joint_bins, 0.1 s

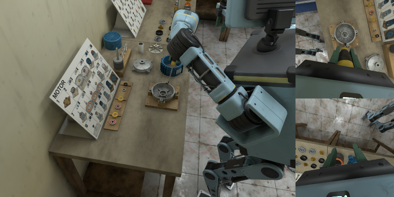R joints 130 71 -81 119 106 -108 1, 394 -352 231, 0 0 -100, -76 64 0, 50. L joints 140 -6 -111 73 114 -105 -19, 478 12 193, -3 48 -87, 100 2 -2, 29. Torso joints 422. Base. Camera 51 856 927, 38 -55 -74, -82 -58 1

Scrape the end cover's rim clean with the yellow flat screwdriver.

128 128 128 129 128 128 129 117 123 126 126 108 131 122 135 0 128 128 128 128
